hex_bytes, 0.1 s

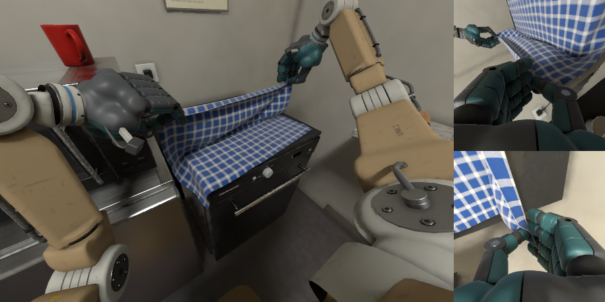R 288 194 767, -17 83 53, -34 -55 76, 0, tips 0 -12 180, 43 7 184, 14 7 184, -14 7 184, -43 7 184. L -151 176 373, 47 42 78, -52 84 -13, 0, tips 0 16 180, 43 -4 183, 14 -4 183, -14 -4 183, -43 -4 183. Head -31 39. Camera 389, 0 64 77, 100 0 0

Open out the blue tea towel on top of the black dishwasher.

8308B08327C08187D3FFF8008008008008008008008008008008008008008008007BD7787D882C7CF7EFFF8800800800800800800800800800800800800800800800800800
